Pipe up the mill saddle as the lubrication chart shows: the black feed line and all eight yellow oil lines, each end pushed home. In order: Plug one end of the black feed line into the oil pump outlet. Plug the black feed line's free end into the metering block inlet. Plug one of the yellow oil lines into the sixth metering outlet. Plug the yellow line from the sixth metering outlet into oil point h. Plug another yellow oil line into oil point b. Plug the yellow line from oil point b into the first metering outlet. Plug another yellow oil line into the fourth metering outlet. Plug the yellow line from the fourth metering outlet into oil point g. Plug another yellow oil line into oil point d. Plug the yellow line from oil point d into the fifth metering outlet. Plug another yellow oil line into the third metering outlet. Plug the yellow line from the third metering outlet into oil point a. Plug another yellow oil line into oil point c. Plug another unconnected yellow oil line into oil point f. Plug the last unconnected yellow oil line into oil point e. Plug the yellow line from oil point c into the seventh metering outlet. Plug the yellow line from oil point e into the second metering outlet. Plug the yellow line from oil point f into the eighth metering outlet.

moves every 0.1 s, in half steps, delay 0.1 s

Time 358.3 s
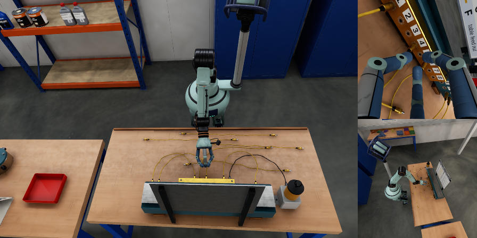C551 R504802407502548412414456474020t500482647i516509647m484509647e509695498

R570464540503476501500
R573482535502472499500
R572498529502466499500
R574506526502464499500
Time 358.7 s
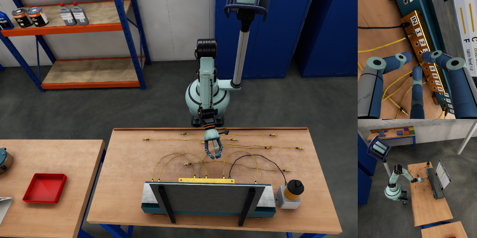C551 R520796416518550415421456458021t500481647i516509647m484509647e513688508

R571510525499464498500
R571510525499462498500
R572508523502462499500
R576508521502464499500
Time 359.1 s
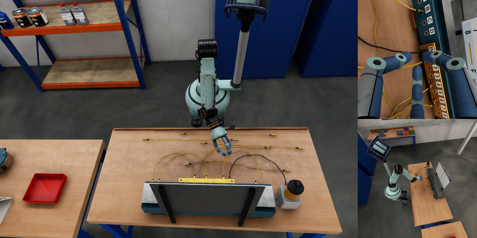C551 R536798422540550423435456438021t500481647i516509647m484509647e513688507

R576508521500464500500
R573506520499464498500
R571506521499462498500
R570506523500462500500
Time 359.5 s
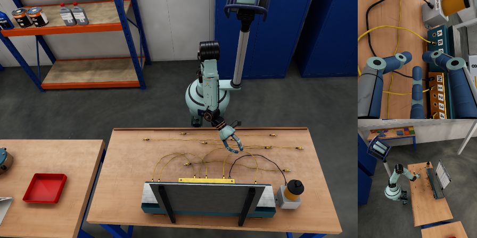C551 R553799427558550436453456423021t500481647i516509647m484509647e516689505

R567506527500464500500
R566510523502464499500
R565518521502464499500
R564524519501464502500
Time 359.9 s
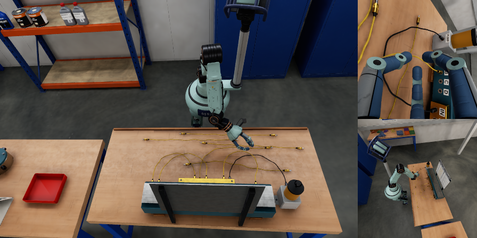C551 R569801432573550454476456413021t500481647i516509647m484509647e518692502

R560528518501466502500
R556528520501464502500
R553526521501466502500
R555528522501464504500
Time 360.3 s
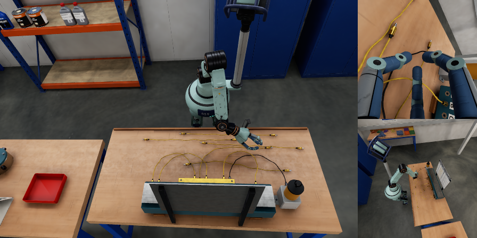C551 R582807437582552475500457410021t500481647i516509647m484509647e522697495

R556528520501466504500
R556528518501466502500
R551530517501468502500
R539536513501476502500
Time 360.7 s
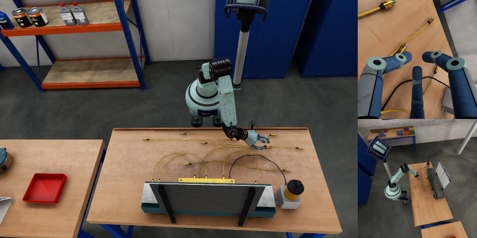C551 R594813442584554497524457413021t500481647i516509647m484509647e528704488

R529538509500486500500
R516534503500494500500
R506528500
R502518499
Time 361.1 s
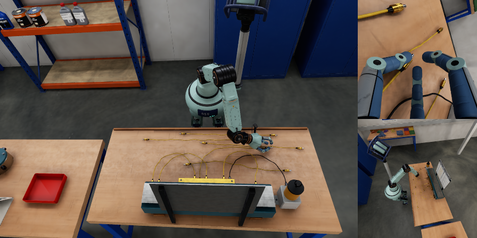C551 R600821444584555506533458416021t500481647i516509647m484509647e533711483

hold
hold
hold
R502506499500504500500
R503512497500508500500
